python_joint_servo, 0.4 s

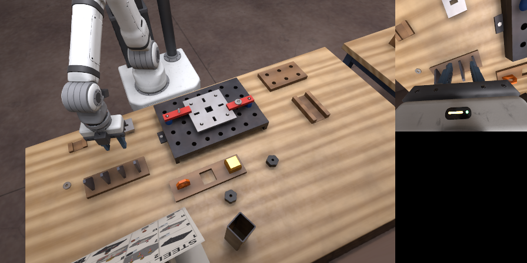R joints 27 10 111 0 59 -11, 454 -199 896, 0 1 -100, 28 96 1, 42. Torso joints 318. Base. Camera 909 -76 1522, -53 17 -83, 38 92 -5
arm.servo_j([0.469, 0.169, 1.939, 0.006, 1.036, -0.189])
arm.gripper.move(0.042)
torso.move(0.318)
base.move(0.000, 0.000, 0.000)

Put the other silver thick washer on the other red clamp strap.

arm.servo_j([0.665, 0.326, 1.746, -0.005, 1.069, -0.117])
